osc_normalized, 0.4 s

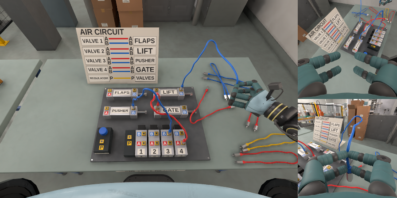R 445 -315 1061, 83 50 -25, 52 -86 0, 0, tips 19 -6 110, 19 8 109, -19 15 106, -19 -6 109. L 381 381 1241, 45 -60 -66, -86 -50 -13, 26, tips 19 21 109, 19 -21 109, -19 -21 109, -19 21 109. Base. Head 0 57. Camera 121 0 1479, 54 0 -84, 0 -100 0

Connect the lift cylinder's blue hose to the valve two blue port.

[-0.020, 0.076, 0.087, 0.077, -0.108, 0.080, 1.00, 0.000, 0.000, 0.000, 0.000, 0.000, 0.000, 0.000, 0.000, 0.000, 0.000, 0.000, 0.000, 0.000, 0.000, 0.000, 0.000, 0.000, 0.000, 0.53, 0.000, 0.000, 0.000, 0.000, 0.000, 0.000, 0.000, 0.000, 0.000, 0.000, 0.000, 0.000, 0.000, 0.000, 0.000, 0.000, 0.000]
